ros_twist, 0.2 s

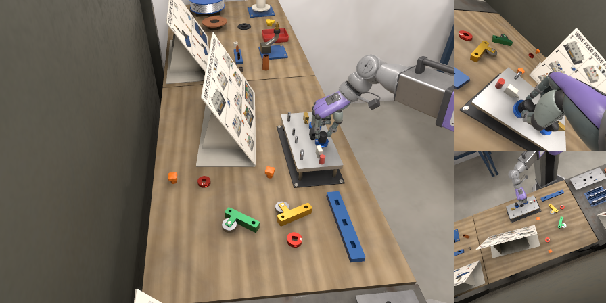R 384 -537 110, 1 0 -100, 99 -13 1, 5, tips 12 30 122, 17 65 123, 6 34 81, -8 30 75, -18 32 65. Base. Camera 815 267 834, -12 -74 -67, -98 20 -5

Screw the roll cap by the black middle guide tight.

twist: {linear: {x: 0.000, y: 0.000, z: 0.000}, angular: {x: 0.00, y: 0.00, z: 0.00}}
gripper: {position: 0.000}
thumb: {thumb_x: -0.013, thumb_y: -0.074, thumb_z: 0.016}
index: {index_x: -0.009, index_y: 0.073, index_z: 0.015}
middle: {middle_x: 0.000, middle_y: 0.000, middle_z: 0.000}
ring: {ring_x: 0.000, ring_y: 0.000, ring_z: 0.000}
little: {little_x: 0.000, little_y: 0.000, little_z: 0.000}
cmd_vel: {linear: {x: 0.000, y: 0.000}, angular: {z: 0.00}}
